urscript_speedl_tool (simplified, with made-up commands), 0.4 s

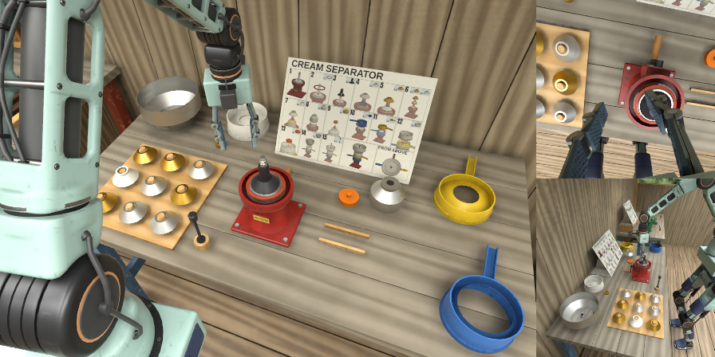R -111 580 666, 0 100 0, 100 0 5, 63. Base. Camera 815, -5 73 68, 100 7 0

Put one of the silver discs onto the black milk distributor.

speedl(in_tool([0.119, -0.131, 0.138, -0.01, -0.01, -0.23]), a=5)
rq_move(81)
set_base([0.000, 0.000, 0.000])
